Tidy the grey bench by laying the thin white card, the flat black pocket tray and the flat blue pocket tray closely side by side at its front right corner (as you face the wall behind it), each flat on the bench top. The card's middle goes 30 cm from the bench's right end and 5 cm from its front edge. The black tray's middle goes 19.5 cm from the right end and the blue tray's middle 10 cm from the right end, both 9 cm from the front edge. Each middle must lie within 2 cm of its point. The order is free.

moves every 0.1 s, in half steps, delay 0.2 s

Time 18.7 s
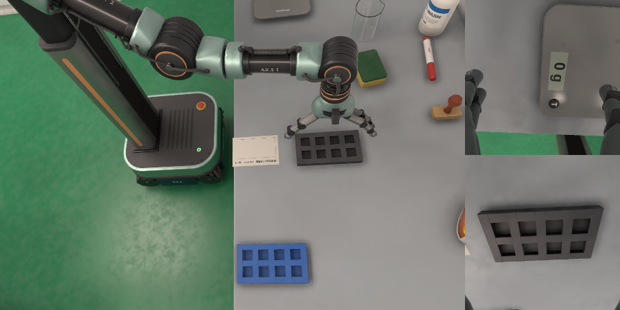C565 R529695350501599486600499500126t500402630i512597632m488598632e450633374 L506691511500600500499500400126t500575645i512426647m488426647e430656512

R497514502
R497532502
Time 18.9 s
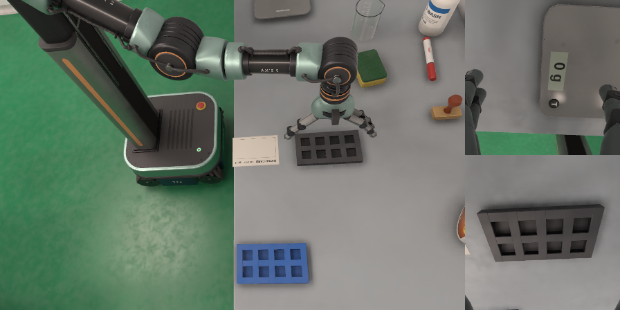C565 R529695350501599486600499500126t500402630i512597632m488598632e450633374 L506690511500600500499500400126t500575645i512426647m488426647e430656512

R497540502
R498536501
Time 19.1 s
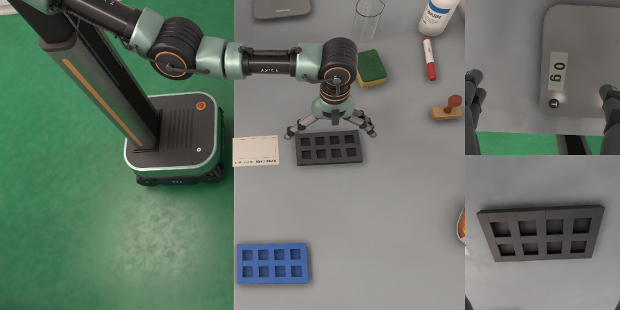C565 R529697350501599486600499500126t500402630i512597632m488598632e450633374 L506690511500600500499500400126t500575645i512426647m488426647e430656512

R497526502
R497516502
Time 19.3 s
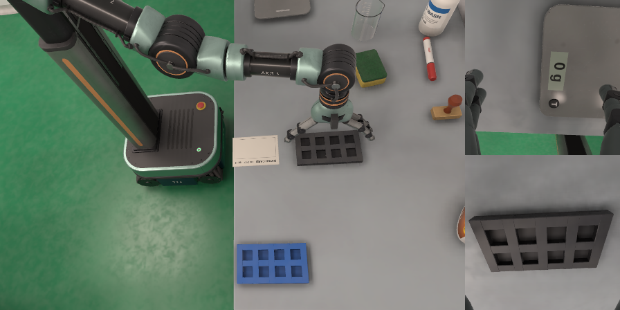C565 R529702350501599486600499500126t500402630i512597632m488598632e451632375 L506690511500600500499500400126t500575645i512426647m488426647e430656512

hold
R496500501
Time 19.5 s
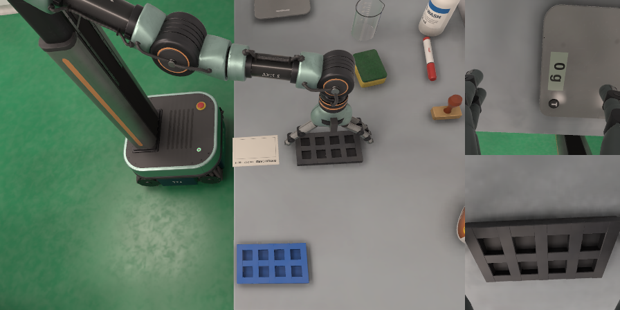C565 R529705350501599486600499500126t500402630i512597632m488598632e452631375 L506691511500600500499500400126t500575645i512426647m488426647e430656512

hold
hold
